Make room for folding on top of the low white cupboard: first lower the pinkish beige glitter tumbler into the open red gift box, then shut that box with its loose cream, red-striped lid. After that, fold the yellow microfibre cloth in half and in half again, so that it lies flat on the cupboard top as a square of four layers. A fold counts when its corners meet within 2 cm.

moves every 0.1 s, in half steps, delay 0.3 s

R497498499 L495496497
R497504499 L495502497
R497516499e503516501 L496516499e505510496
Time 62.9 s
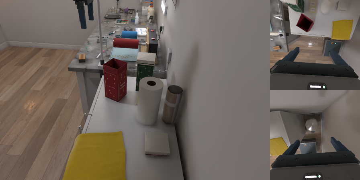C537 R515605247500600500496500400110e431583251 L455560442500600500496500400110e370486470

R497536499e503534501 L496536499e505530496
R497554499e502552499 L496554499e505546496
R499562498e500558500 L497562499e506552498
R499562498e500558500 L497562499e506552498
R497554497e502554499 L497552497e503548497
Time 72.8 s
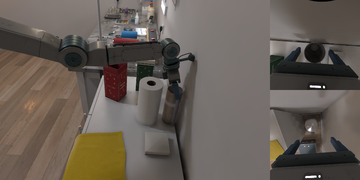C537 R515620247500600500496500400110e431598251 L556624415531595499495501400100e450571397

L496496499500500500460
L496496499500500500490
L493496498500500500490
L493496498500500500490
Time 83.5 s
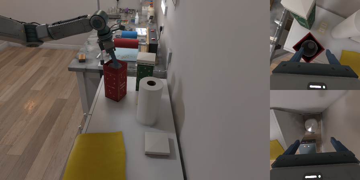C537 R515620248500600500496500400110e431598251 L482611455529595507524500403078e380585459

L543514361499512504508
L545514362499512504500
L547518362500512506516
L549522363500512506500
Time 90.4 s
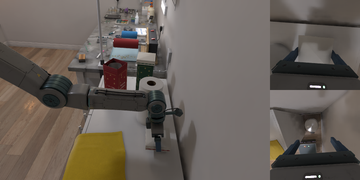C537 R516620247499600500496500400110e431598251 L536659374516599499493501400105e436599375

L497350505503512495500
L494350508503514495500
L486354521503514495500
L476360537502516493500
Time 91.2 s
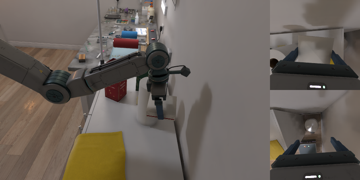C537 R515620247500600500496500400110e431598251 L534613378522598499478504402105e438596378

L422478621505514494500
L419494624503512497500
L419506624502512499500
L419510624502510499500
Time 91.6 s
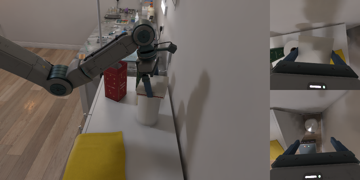C537 R515620247500600500496500400110e431598251 L524602393526596499471507405105e435598391

L419512622502510499500
L417512622503510501500
L416510620501510502500
L418510620501510502500
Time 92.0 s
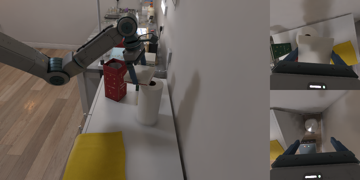C537 R515620247500600500496500400110e431598251 L511603413527596498465509407105e424602412

L418510620500510500500
L418510620502510499500
L418510620501510497500
L421508617501510497500
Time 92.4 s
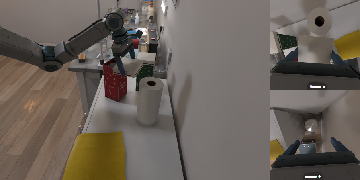C537 R515620248500600500496500400110e431598251 L498605433526596498459509409105e408599434

L431506601501510497500
L443504581501508497500
L461502556
L473500536
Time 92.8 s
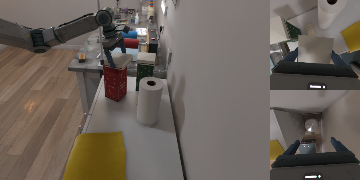C537 R515620248500600500496500400110e431598251 L486608452527596497454510412105e388587455

L485498519500502500500
hold
hold
hold
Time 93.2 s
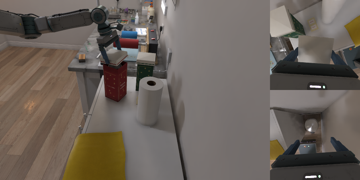C537 R515620247500600500496500400110e431598251 L480608462528596496452511413105e376575466

hold
hold
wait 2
L497498497
hold
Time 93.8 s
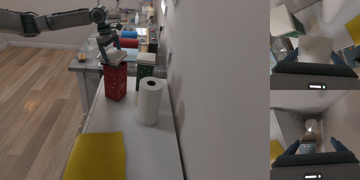C537 R515620248500600500496500400110e431598251 L479608463528596496451511413105e375573467

hold
L497498497
L497502497
L497508497
L497510497502500499500
L497512497
L495512497
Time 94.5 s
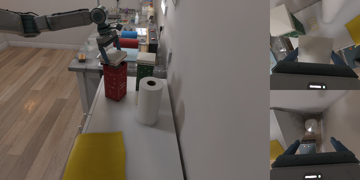C537 R515620247500600500496500400110e431598251 L479609462528596496451511413105e375573467

L495512497
L495512497
L497512497
L499510498
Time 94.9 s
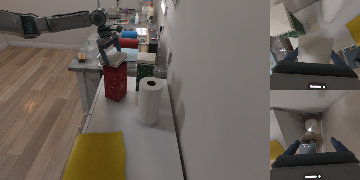C537 R515620247500600500496500400110e431598251 L479611462528596497451511413105e374575466

L504506499
L509500501
L511498501
L511498503501500502500
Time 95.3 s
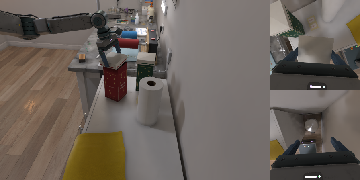C537 R515620247500600500496500400110e431598251 L479614462528596497451511413105e374576466

L507502502498500507500
L504504501496500514500
L502510499495500518500
L501510497494500523500
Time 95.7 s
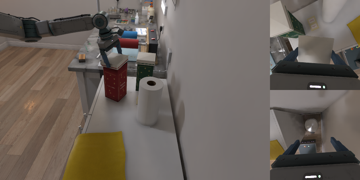C537 R515620247500600500496500400110e431598251 L481615462528596497451511413105e376579464

L499512498496500520500
L497512497
L495512497
L492510496
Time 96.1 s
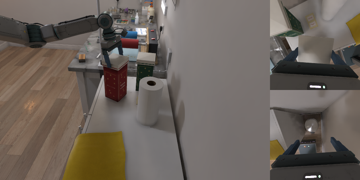C537 R515620247500600500496500400110e431598251 L482616463519598494450504413105e383584459

L492510496
L492510496
L495512497
L497512497
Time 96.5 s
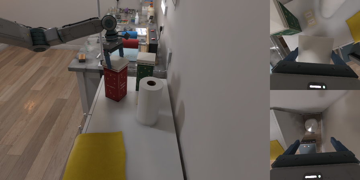C537 R516620247500600500496500400110e431598251 L482618463513599493450500413105e387586456

L497514497
L497512497
L496510499
hold
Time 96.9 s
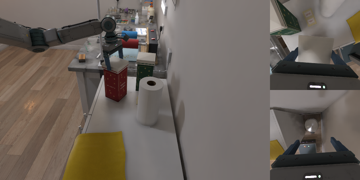C537 R515620247500600500496500400110e431598251 L481621463513599493450500413105e386587456

L497496499
hold
hold
hold
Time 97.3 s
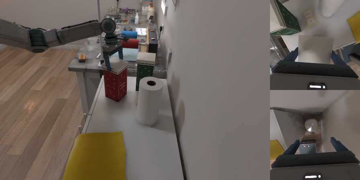C537 R515620247500600500496500400110e431598251 L481622463514599493450501413105e386587456

hold
hold
L495496497500500500514
hold
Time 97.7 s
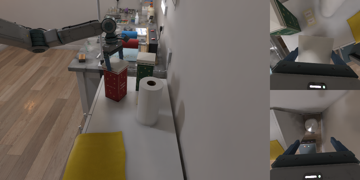C537 R516620248500600500496500400110e431598251 L481622463513599492450500413105e386587456

hold
hold
L497490499
L499470498
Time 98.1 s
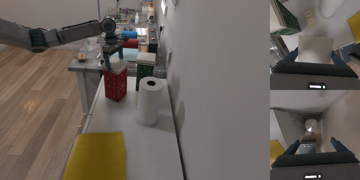C537 R515620247500600500496500400110e431598251 L481622463514599493450500413110e386587456

L499446498
L497422499
L498410492502500499500
L500420466504504501500
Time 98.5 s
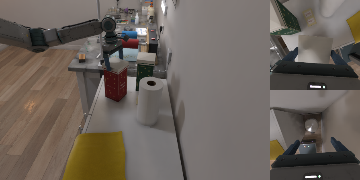C537 R515620247500600500496500400110e431598251 L481620463513599493450500413110e386587456

L505444436504506501500
L510482405506508500500
L514516385508508500500
L517540373510506497500
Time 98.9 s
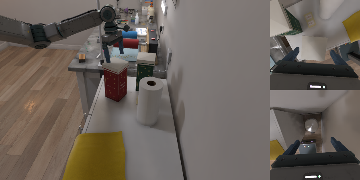C537 R515620248500600500496500400110e431598251 L481607461513599494450501414110e388583458

L518550371508506493500
L516554371508506493500
L516556371506508494492
L516558371505508494500
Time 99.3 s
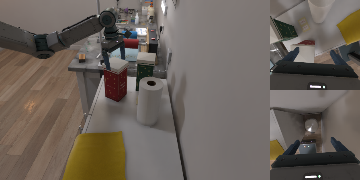C537 R516620247500600500496500400110e431598251 L484610443514599498446505416110e394592450

L516560371505506494500
L515560372503506497500
L515562372503506501492
L513566374501506504500
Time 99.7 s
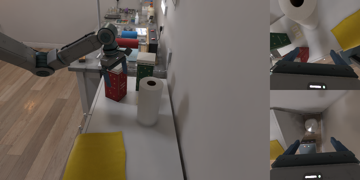C537 R515620248500600500496500400110e431598251 L487619423517599500443510418102e398606433

L512572377500506506492
L510582384499506511500
L508592397500506515492
L502604426500506519500
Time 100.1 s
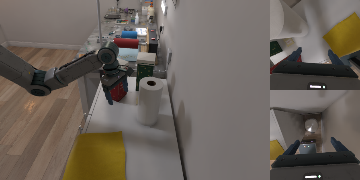C537 R515620247500600500496500400110e431598251 L490630403517599501441511420086e401618411

L498606454500504521492
L493594479500504519500
L494572494500502515492
L495542497
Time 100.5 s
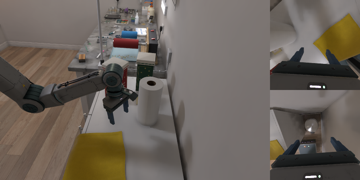C537 R515620247500600500496500400110e431598251 L492645387508600501437506422070e403623391

L496518499499500504492
hold
L498498501500500500492
hold
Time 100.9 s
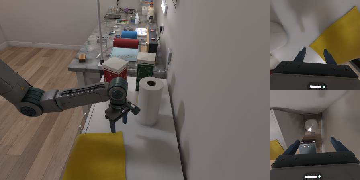C537 R515620247500600500496500400110e431598251 L491657386500600501436501423054e403624387

L498498501500500500492
L498498501500500500500
L497496499500500500492
hold
